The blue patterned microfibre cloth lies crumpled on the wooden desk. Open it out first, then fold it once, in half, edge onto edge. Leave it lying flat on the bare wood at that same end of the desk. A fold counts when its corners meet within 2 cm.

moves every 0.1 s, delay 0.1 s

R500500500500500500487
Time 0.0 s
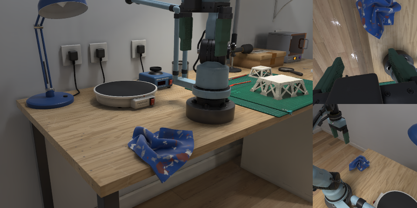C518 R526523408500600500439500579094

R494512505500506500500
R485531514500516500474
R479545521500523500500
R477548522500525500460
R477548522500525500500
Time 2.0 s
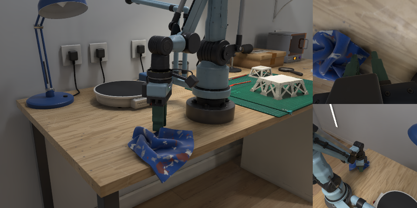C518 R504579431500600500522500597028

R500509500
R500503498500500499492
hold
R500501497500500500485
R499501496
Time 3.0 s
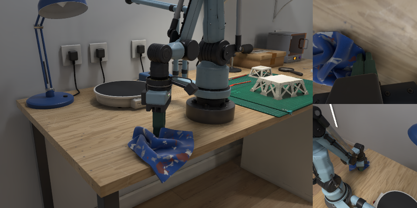C518 R503583429500600500522500597004

R500501498
hold
hold
R499498498
R498482492
R497465486
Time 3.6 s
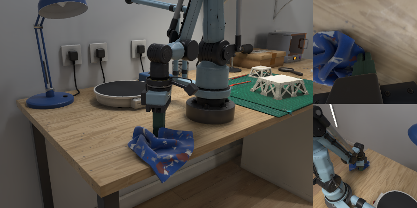C518 R503582429500600501522499597003

R496453484
R494451483
R492450483499500500500
R488448482
R484447483500501500500
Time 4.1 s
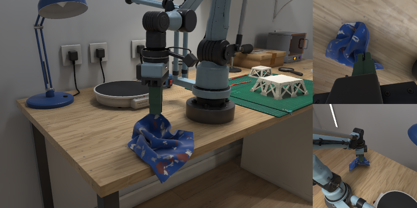C518 R500561421500600501522499597003

R480448484500502500500
R473451486500506500500
R467453489500511500500
R460456493500518501500
R456461497500522501500
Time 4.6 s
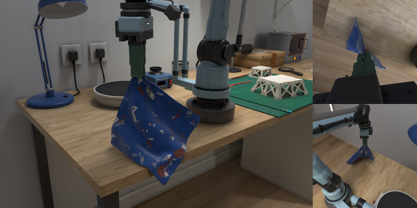C518 R489535413501600501530499595003

R453462499500525501500
R455466500499525501500
R469477501499517501500
R486490501500508500500
hold
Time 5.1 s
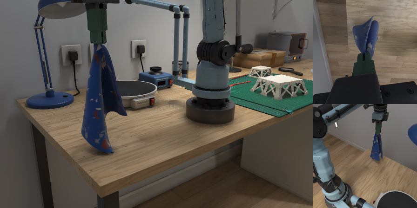C518 R468518413501600500563500577003

hold
hold
hold
hold
hold
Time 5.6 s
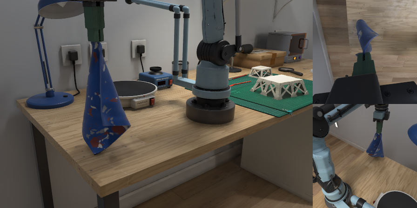C518 R467517413501600500564499576003

hold
hold
hold
hold
hold
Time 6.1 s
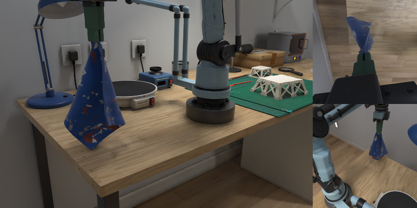C518 R467517413501600500564499576003

hold
hold
hold
hold
hold
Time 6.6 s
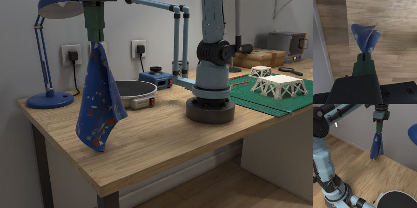C518 R467517413501600500564499576003

hold
hold
hold
hold
hold
